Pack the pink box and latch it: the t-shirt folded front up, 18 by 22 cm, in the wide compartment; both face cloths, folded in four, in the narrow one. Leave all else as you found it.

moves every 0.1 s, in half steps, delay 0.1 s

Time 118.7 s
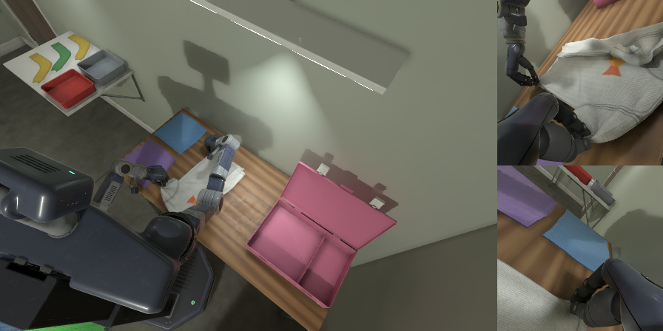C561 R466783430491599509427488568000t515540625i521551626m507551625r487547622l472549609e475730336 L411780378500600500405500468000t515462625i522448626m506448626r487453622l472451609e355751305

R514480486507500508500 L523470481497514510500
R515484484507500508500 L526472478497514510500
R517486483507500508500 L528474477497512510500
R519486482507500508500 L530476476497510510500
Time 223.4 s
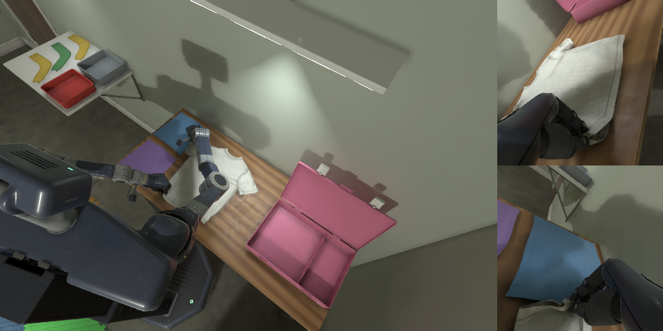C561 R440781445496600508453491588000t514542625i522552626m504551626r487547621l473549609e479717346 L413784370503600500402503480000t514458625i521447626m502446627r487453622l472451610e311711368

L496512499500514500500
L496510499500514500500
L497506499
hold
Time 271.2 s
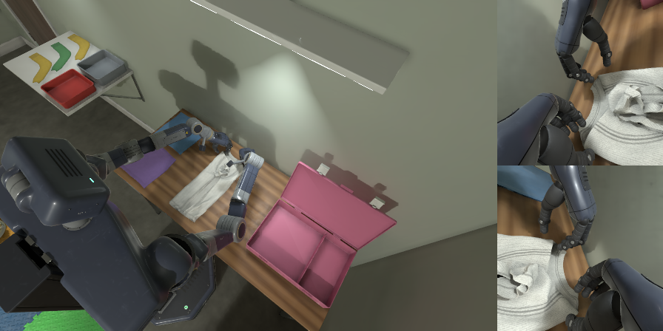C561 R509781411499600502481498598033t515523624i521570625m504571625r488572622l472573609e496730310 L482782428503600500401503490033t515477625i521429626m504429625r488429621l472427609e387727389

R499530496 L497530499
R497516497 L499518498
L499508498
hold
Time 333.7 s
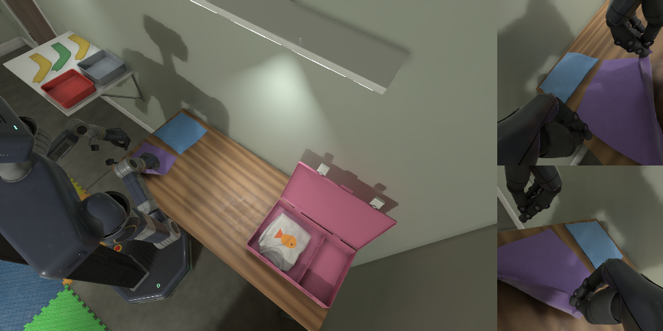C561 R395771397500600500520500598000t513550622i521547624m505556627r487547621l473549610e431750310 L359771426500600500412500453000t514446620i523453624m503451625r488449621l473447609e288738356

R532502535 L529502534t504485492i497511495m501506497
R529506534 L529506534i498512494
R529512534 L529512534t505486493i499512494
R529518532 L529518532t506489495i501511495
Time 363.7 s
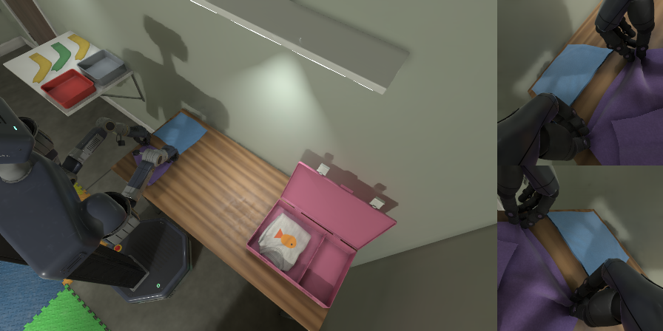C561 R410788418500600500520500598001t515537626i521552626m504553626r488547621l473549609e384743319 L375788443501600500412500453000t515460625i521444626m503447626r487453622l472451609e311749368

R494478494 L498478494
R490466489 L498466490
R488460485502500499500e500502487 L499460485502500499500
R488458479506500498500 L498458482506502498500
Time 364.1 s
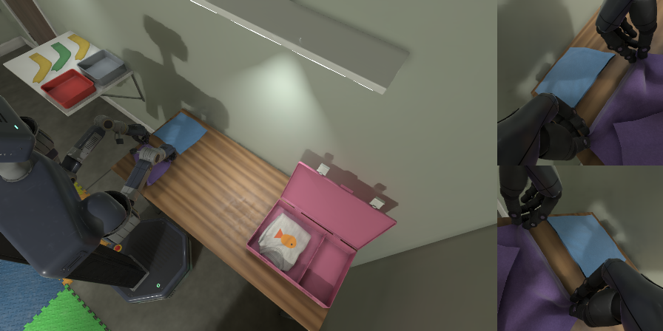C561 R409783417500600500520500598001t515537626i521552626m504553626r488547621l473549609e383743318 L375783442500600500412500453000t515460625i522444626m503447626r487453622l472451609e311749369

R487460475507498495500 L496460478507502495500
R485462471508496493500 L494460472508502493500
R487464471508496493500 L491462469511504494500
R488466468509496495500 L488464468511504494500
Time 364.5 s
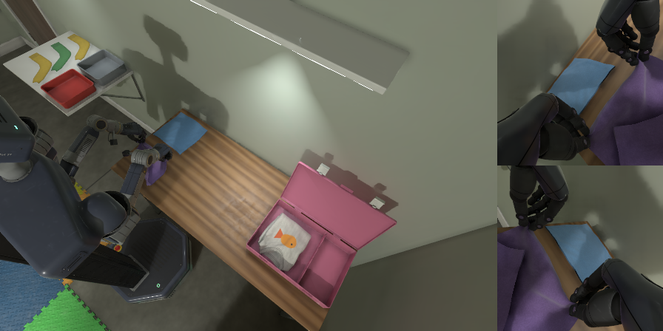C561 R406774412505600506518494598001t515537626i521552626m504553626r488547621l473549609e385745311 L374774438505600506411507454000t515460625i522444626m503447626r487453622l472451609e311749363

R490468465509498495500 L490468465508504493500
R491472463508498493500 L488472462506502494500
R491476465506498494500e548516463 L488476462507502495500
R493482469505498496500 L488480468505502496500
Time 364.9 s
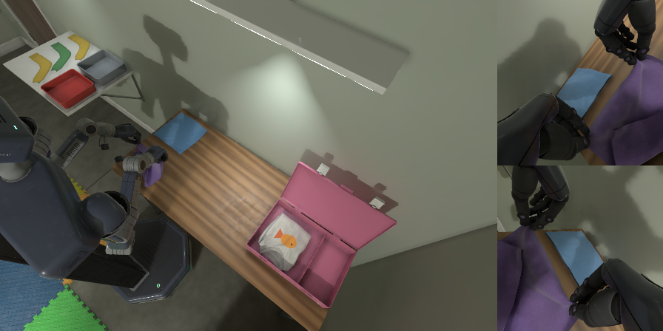C561 R404767405510599512516486598000t515537626i521552626m504553626r488547621l473549609e391748302 L371767431509599512411513457000t515460625i522444626m503447626r487453622l472451609e299745358

R497486474503498497500 L490484474503502497500
R498490482 L495490481503502497500
R498492490502500499500 L498496488
L498498494
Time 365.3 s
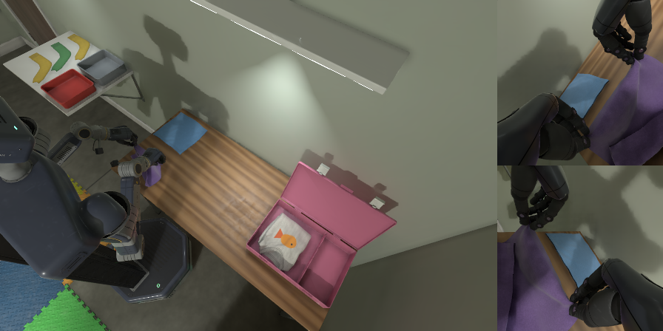C561 R403765401511598515515484598000t515537626i521552626m504553626r488547621l473549609e401750297 L370764426512598515411517459000t515459625i522444626m503447626r487453622l472451609e292740354

hold
hold
hold
hold
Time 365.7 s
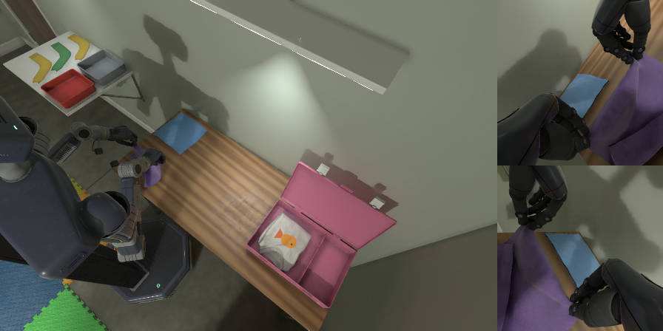C561 R403764400512598515515483597000t515537626i521552626m504553626r488547621l473549609e402751296 L370764426512598515411517459000t515459625i522444626m503447626r487453622l472451609e291740353

hold
hold
hold
hold
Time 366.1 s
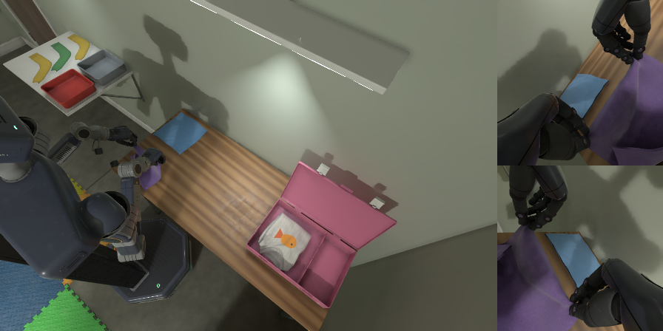C561 R403764400511598515515483597000t515537626i521552626m504553626r488547621l473549609e402751296 L370764426512598515411517459000t515459625i522444626m503447626r487453622l472451609e291740353

hold
hold
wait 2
R502496493 L502496495502500499500
R504490488502498499500 L503490490
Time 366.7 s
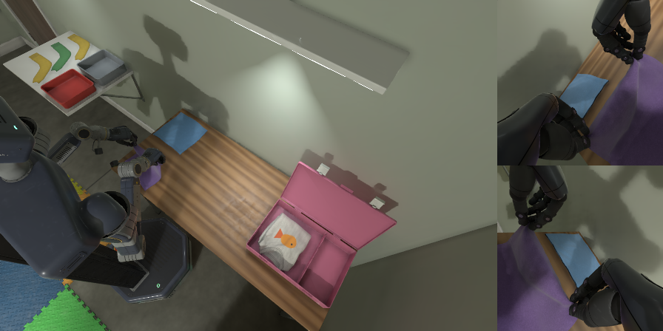C561 R403764400511598515515483597000t515537626i521552626m504553626r488547621l473549609e402751296 L370764426512598515411517459000t515459625i522444626m503447626r487453622l472451609e291740353

R508484482503498497500 L506482483504500499500
R513476478505500496500 L513474476505500496500
R519466472507500495500e632500512 L519466470507500495500
R524460466509500495500 L522460467509500495500
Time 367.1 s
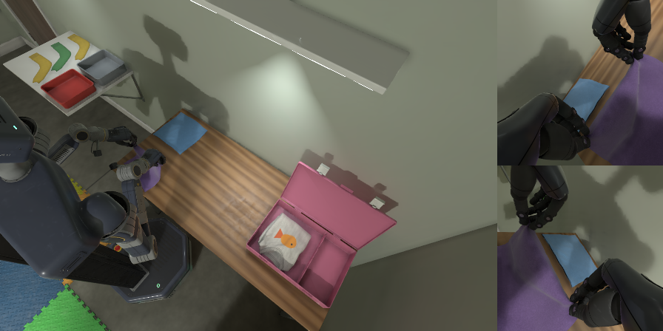C561 R405760397513597518514480597000t515537626i521552626m504553626r488547621l473549609e412752296 L372760422514597518411520459000t515459625i522444626m503447626r487453622l472451609e290739352

R531460463508500493500 L528458466510500492500
R534460464508500493500 L533458467510500492500
R534460464510500492500 L533460467510500492500m501506497
R536462465508502493500 L537462467510500492500
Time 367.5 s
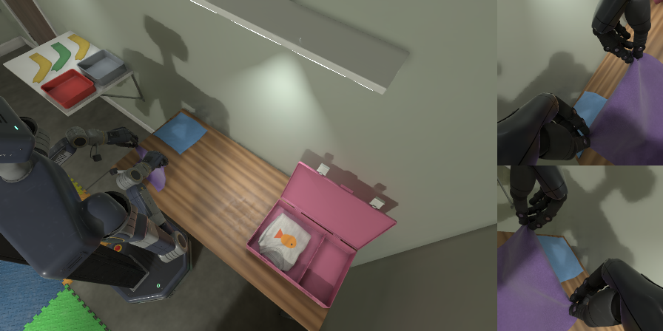C561 R412751390519595525512472595000t515537626i521552626m504553626r488547621l473549609e440748297 L378751415519595525412528461000t515459625i522444626m503447626r487453622l472451609e289737349

R540464470 L542462470503500497500
R544466475498500501500 L544462475498500501500
R549466482497500503500 L548466480497500503500
R551468488495500504500 L550468486495500504500
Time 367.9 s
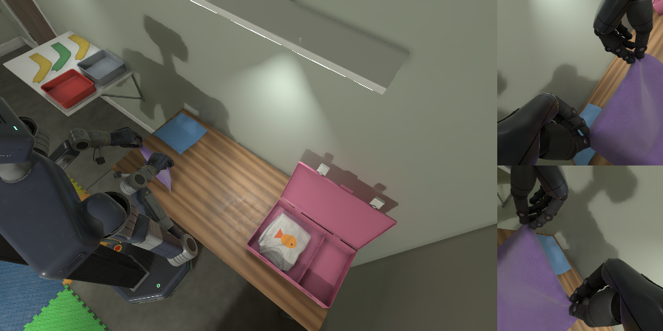C561 R421743384520594527512470595000t515537626i521552626m504553626r488547621l473549609e451743293 L388743410520594527413530461000t515459625i522444626m503447626r487453622l472451609e296743352

R552470492495500504500e492502490 L554470491495500504500
R554472495495500504500e487506494 L557472492495502504500
R556476497494500502500 L557476494495502504500
R558480496496500501500 L556480497495500504500
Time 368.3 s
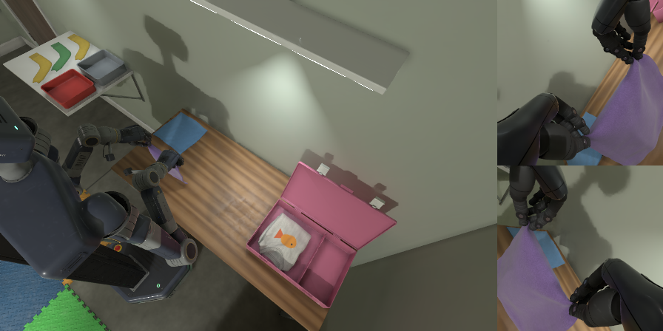C561 R433737383517596523513474596000t515537626i521552626m504553626r488547621l473549609e450742291 L400737408518596523412526461000t515459625i522444626m503447626r487453622l472451609e321751360

R560486495495500504500 L558486496495500504500
R562492495493500505500 L561490493495500504500
R560496495491500505500 L561494493491500505500
R560498495490500508500 L560498495489500506500
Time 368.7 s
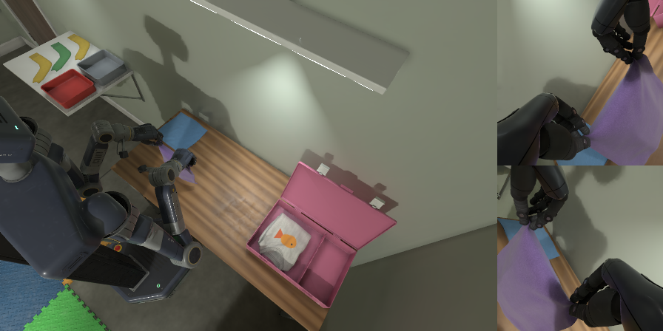C561 R447735382514597519514479597000t515537626i521552626m504553626r488547621l473549609e456739289 L414734407514597519411521459000t515459625i522444626m503447626r487453622l472451609e341751363

R559498498490500508500 L559498498490500508500
R557496498492502507500 L557498498492500507500
R546496498493502505500 L548498497491500505500
R537498497493500505500 L535498498492500503500
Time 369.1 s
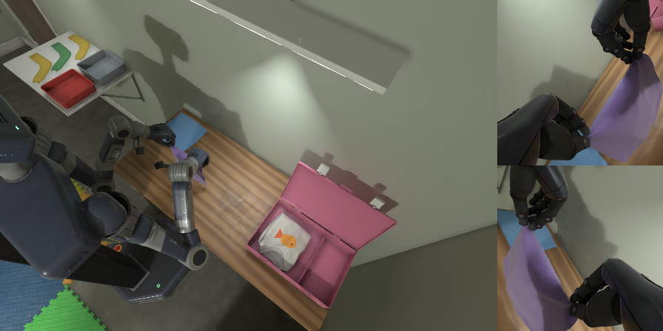C561 R458734381509599512515486598000t515537626i521552626m504553626r488547621l473549609e462734288 L425734406509599512410513458000t515459625i522444626m503447626r487453622l472451609e357747364

R525498497 L522500501496500501500
R512498498498500501500 L513500500498500501500
R504500499e510492498
hold
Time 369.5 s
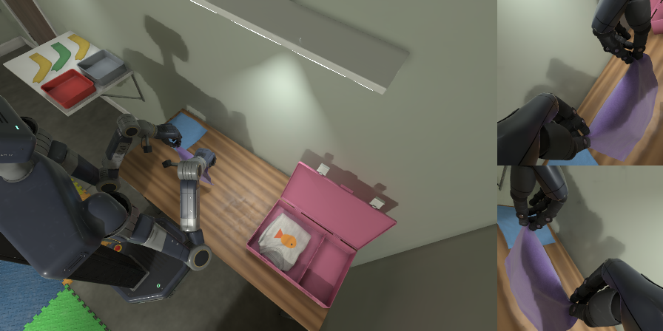C561 R465734381506599509515490598000t515537626i521552626m504553626r488547621l473549609e465732288 L432734406507599508410509458000t515459625i522444626m503447626r487453622l472451609e363745365

hold
R497498499500500500500
hold
hold
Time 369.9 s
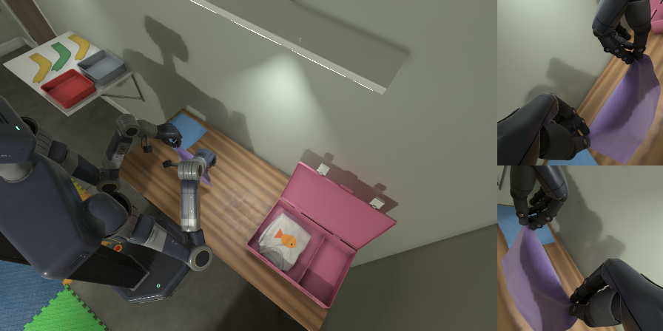C561 R465734381506599509515490598000t515537626i521552626m504553626r488547621l473549609e466731288 L432734406507599508410510458000t515459625i522444626m503447626r487453622l472451609e363745365

hold
R496498501
R494498502 L494500502
hold
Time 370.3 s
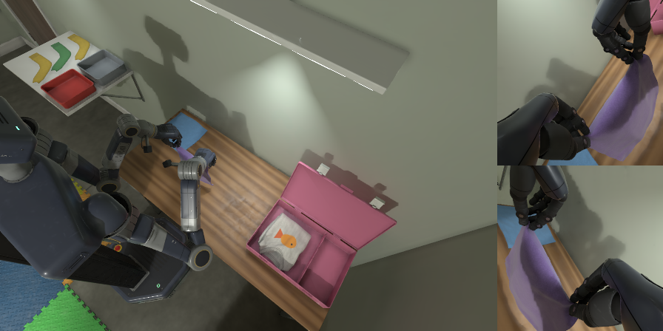C561 R465734381506599509515490598000t515537626i521552626m504553626r488547621l473549609e466731288 L432734406507599508410510458000t515459625i522444626m503447626r487453622l472451609e363745365

hold
hold
hold
R498504501 L497502499
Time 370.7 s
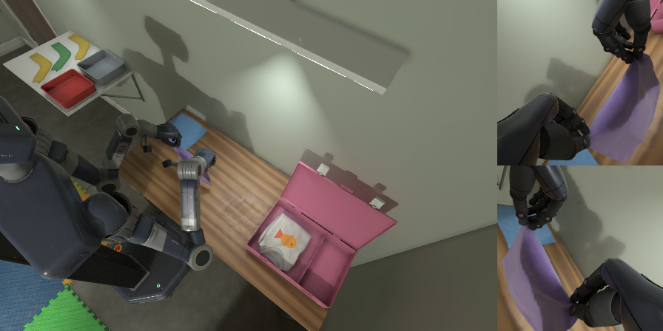C561 R465734381506599509515490598000t515537626i521552626m504553626r488547621l473549609e466731288 L431734406507599508410510458000t515459625i522444626m503447626r487453622l472451609e363745365

R498510501 L498508501
R501516502498500501500 L501518504498500501500
R504524505 L503526508
R506534511498500501500 L506534511499500503500e487504492
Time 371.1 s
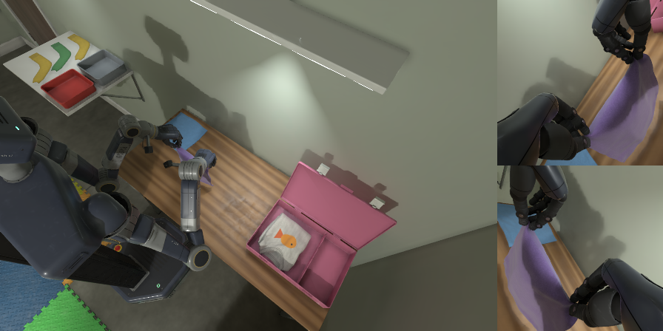C561 R465737381506600508515491598000t515537626i521552626m504553626r488547621l473549609e465732288 L432737407506600508410509458000t515459625i522444626m503447626r487453622l472451609e362746365

R508540516498500501500 L509540514
R512540521496500501500 L513540519498500501500
R515538524497500503500 L515536524496500501500
R518534527 L517534528496500501500
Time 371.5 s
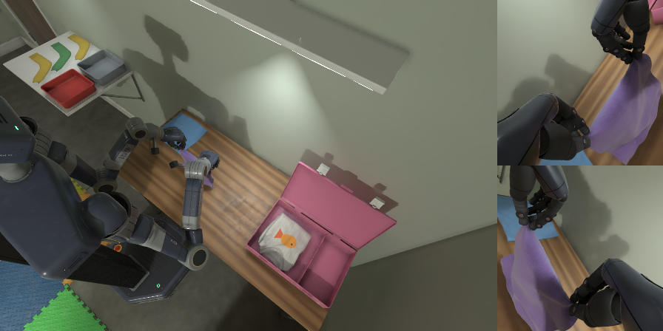C561 R467745385505600506515493599000t515537626i521552626m504552626r488547621l473549609e462734288 L434745410505600507410507458000t515459625i522444626m503447626r487453622l472451609e359746365

R518532527498500501500 L519532529498500501500
R518530527 L519532529
R518530527 L519532529
R518532527502500499500 L518532527
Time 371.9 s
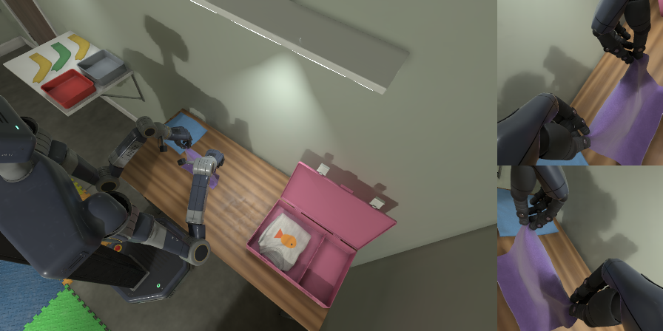C561 R473754391504600504515495599000t515537626i521552626m504552626r488547621l473549609e463734292 L439754417503600505410505458000t515459625i522444626m503447626r487453622l472451609e361746366

R518534527 L518534527
R517536524503500497500e498502507 L515538524503500497500
R513540519507500495500 L511540519506500494500
R507542512510500492500 L507542512510500492500
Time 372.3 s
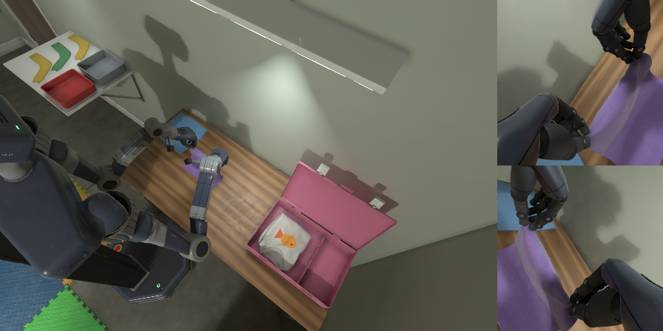C561 R477762397505600506515493599000t515537626i521552626m504552626r488547621l473549609e463734295 L444762423505600506410507458000t515459625i522444626m503447626r487453622l472451609e362745368

R504544505512500491500 L503544508514498491500
R496546495515500488500 L494544496517498488500
R489544483518502485500e429538462 L486544486519500487500
R478538476518500485500 L480538475518500485500
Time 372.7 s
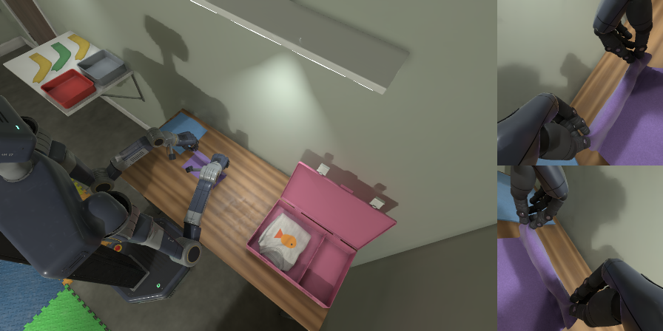C561 R478772398512598516514483597000t515537626i521552626m504553626r488547621l473549609e454740291 L444772424512598516411518458000t515459625i522444626m503447626r487453622l472451609e354748366

R475532473517500488500 L476532470516500486500
R478524474516500490500 L477524472515500488500
R481516477512500491500 L481518477512500491500
R488508483506500494500 L488510483507500495500
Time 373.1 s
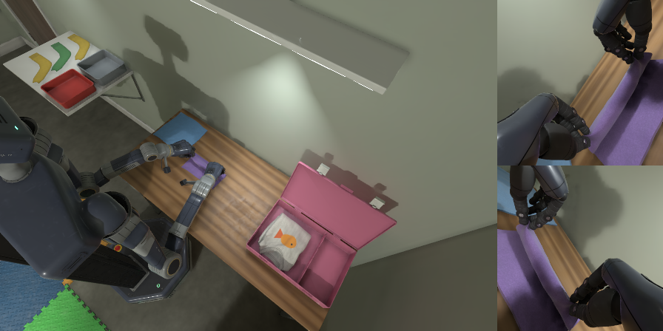C561 R474779393521594528512469594000t515537626i521552626m504553626r488547621l473549609e436747283 L440778418521594528413531461000t515459625i522444626m503447626r487453622l472451609e338752362

R491504488e499494481 L492506490503500497500
R494502494500500500500 L496502495
hold
hold
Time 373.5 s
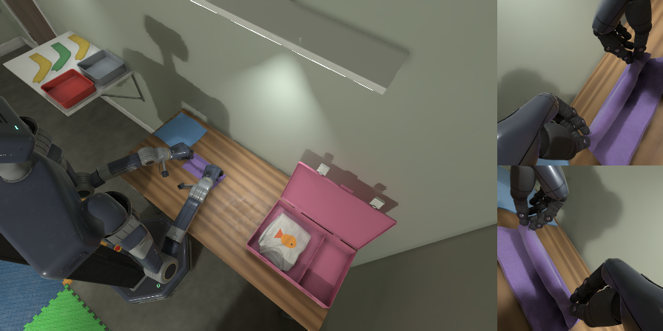C561 R472780391522593530512467594000t515537626i521552626m504553626r488547621l473549609e433746279 L439779417523593530414533462000t515459625i522444626m503447626r487453622l472451609e333752362

hold
R499500496 L497500497
R498502494498500501500 L494502496499500503500
R494506489497500503500 L493504492497500503500
R493508486495500504500 L492508490493500505500
R492512484491500505500e516494492 L489514487492500507500
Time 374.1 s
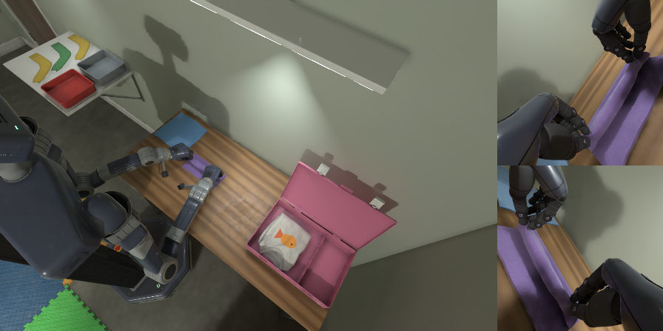C561 R472780391522593529512468594000t515537626i521552626m504553626r488547621l473549609e433746278 L438780416522593529413532462000t515459625i522444626m503447626r487453622l472451609e333752362

R490516484488500509500e529490492 L486516486490500508500
R491516486488500509500 L489516487490500508500
R492514490490500508500 L490512491490500508500
R494508494493500505500 L494508494491500505500
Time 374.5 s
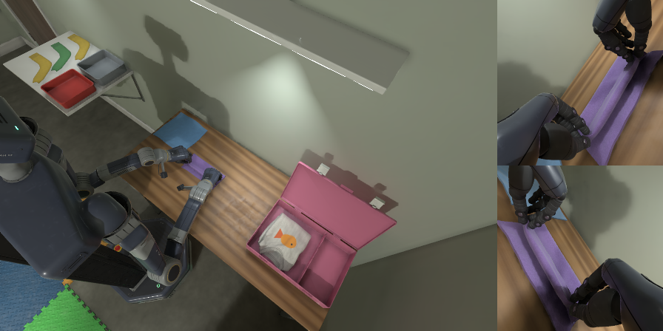C561 R470784387516596521513476596000t515537626i521552626m504553626r488547621l473549609e437745277 L436784413516596522412524460000t515459625i522444626m503447626r487453622l472451609e333752362

R494504496 L495506498
R497502497498500501500 L497502499498500501500
L497500499
hold
